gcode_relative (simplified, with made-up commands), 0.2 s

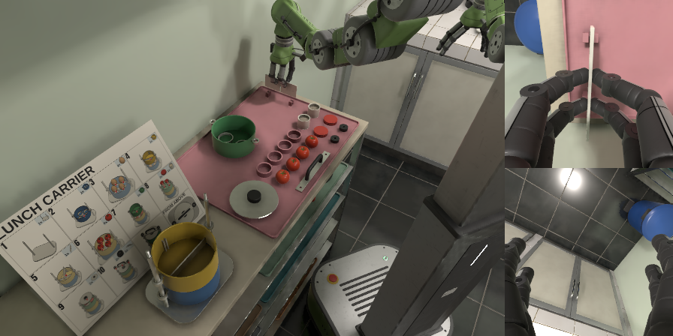R 409 -399 201, 0 0 -100, 42 91 0, 126, tips 18 -74 147, 18 74 147, -18 74 147, -18 -74 147. L 620 177 86, 0 0 -100, -57 82 0, 0, tips 18 7 146, 18 -6 146, -18 -6 146, -18 7 146. Base. Camera -436 709 859, 65 -26 -72, -37 -93 0

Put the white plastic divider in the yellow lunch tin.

T1 G91 G1 X0.3 Y0.0 Z-0.1
T2 G91 G1 X-1.4 Y2.8 Z21.6
